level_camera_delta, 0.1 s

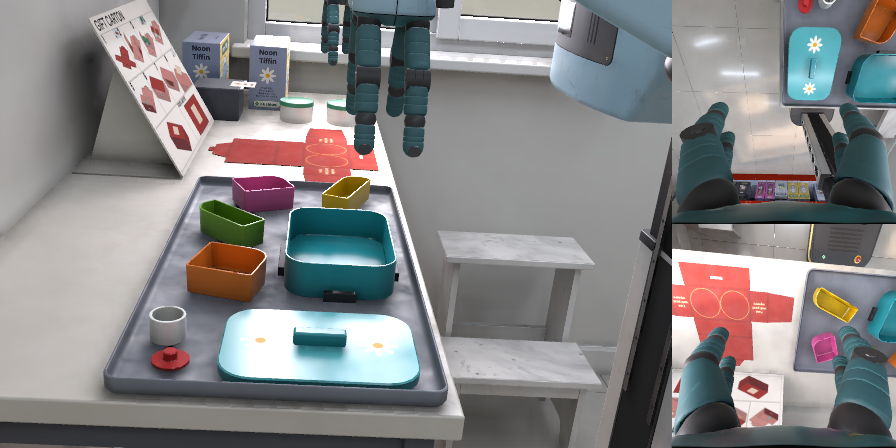R 19 187 1300, 1 100 0, 11 0 -99, 112, tips 19 -66 131, 19 66 131, -19 66 131, -19 -66 131. L 47 142 624, 0 100 0, -4 0 100, 112, tips 19 66 131, 19 -66 131, -19 -66 131, -19 66 131. Base. Camera 422, 2 36 93, 100 -6 0

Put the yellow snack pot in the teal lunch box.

R520536480497471497500 L500500500500500500500 B500500500
